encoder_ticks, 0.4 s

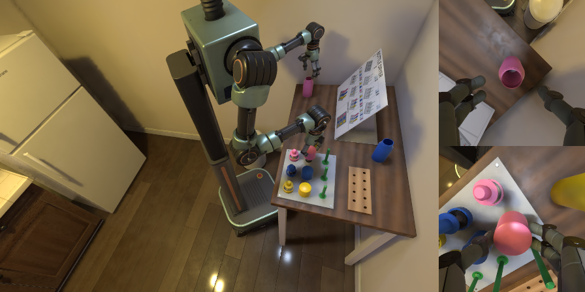R joints -20 2 117 3 -98 -17, 302 -240 102, -2 2 -100, 95 30 -1, 43, tips 0 -30 145, 12 30 147, -12 30 146. L joints 30 -5 70 -4 -101 -88, 573 199 172, 0 0 -100, -1 100 0, 73, tips 0 46 145, 12 -44 146, -12 -44 147. Torso joints 940. Base. Camera -116 -732 994, 3 64 -77, 92 -32 -23
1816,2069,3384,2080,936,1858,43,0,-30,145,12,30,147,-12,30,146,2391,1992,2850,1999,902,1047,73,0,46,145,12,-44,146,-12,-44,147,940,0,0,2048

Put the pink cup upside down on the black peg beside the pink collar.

1813,2070,3365,2080,958,1857,28,0,-17,142,12,19,145,-12,20,145,2391,1992,2850,1999,902,1047,73,0,46,145,12,-45,146,-12,-45,147,940,0,0,2048
